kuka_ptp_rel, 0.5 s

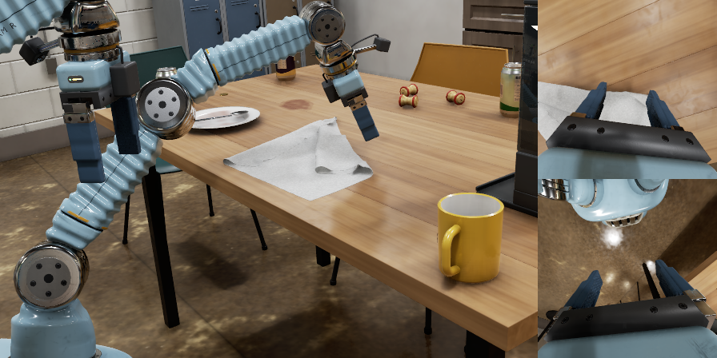R joints -60 18 -5 64 -11 114 51, 313 13 207, 0 0 -100, 0 100 0, 94. L joints 24 28 11 39 -31 84 169, 578 552 86, 31 22 -92, 25 -96 -15, 70. Torso joints 238. Camera 680 -667 439, -23 91 -35, 97 21 -8

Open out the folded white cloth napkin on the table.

L: PTP_REL {A1 0.50, A2 0.18, A3 0.21, A4 0.36, A5 0.93, A6 0.19, A7 0.08}
